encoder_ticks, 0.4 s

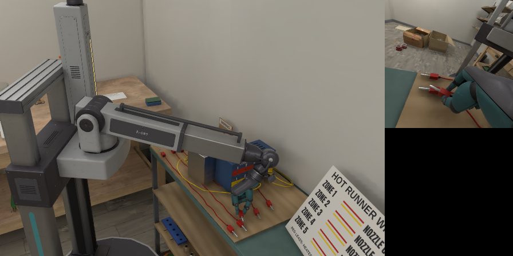R joints 4 80 214 -25 -112 167, 639 -141 897, 7 -30 -95, -98 -21 0, 0, tips 16 39 122, 16 64 123, 7 33 76, -8 28 65, -17 31 57. Torso joints 704. Base. Camera 555 -1292 1884, -8 87 -48, 99 10 1
2091,2958,214,1758,778,3952,0,16,39,122,16,64,123,7,33,76,-8,28,65,-17,31,57,704,0,0,2048

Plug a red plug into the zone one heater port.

2094,2955,188,1756,781,3951,0,19,62,112,19,45,118,7,32,70,-9,29,63,-17,31,57,704,0,0,2048
